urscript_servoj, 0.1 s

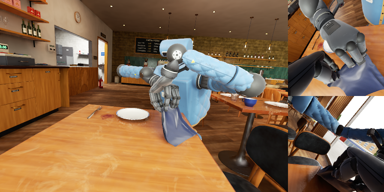R joints 110 1 -89 88 111 -30 -21, 470 243 116, -4 43 -90, -11 90 43, 0, tips 16 36 124, 24 50 125, 6 50 125, -13 48 121. L joints 110 51 -74 98 105 -92 -34, 561 254 117, -4 31 -95, -11 94 31, 0, tips 16 -41 124, 24 -54 125, 6 -53 126, -13 -47 121. Torso joints 138. Camera 991 597 279, -66 -72 -21, -75 66 7
servoj([1.9282, 0.0209, -1.5618, 1.5327, 1.9293, -0.5213, -0.3622]) # right
rq_move(255) # right
set_thumb([0.016, 0.036, 0.124]) # right
set_index([0.024, 0.050, 0.125]) # right
set_middle([0.006, 0.050, 0.125]) # right
set_ring([-0.013, 0.048, 0.121]) # right
servoj([1.9156, 0.8903, -1.2861, 1.7117, 1.8291, -1.6063, -0.5870]) # left
rq_move(255) # left
set_thumb([0.016, -0.041, 0.124]) # left
set_index([0.024, -0.054, 0.125]) # left
set_middle([0.006, -0.053, 0.126]) # left
set_ring([-0.013, -0.047, 0.121]) # left
set_torso([0.138])

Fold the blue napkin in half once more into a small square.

servoj([1.8860, 0.0928, -1.5859, 1.5993, 1.8974, -0.5241, -0.3732]) # right
set_thumb([0.020, 0.064, 0.111]) # right
set_index([0.023, 0.033, 0.117]) # right
set_middle([0.006, 0.040, 0.120]) # right
servoj([1.8679, 0.8396, -1.3060, 1.7286, 1.7785, -1.5413, -0.5438]) # left
rq_move(254) # left
set_thumb([0.020, -0.068, 0.111]) # left
set_index([0.023, -0.037, 0.117]) # left
set_middle([0.006, -0.042, 0.120]) # left
set_ring([-0.012, -0.047, 0.121]) # left
set_torso([0.139])
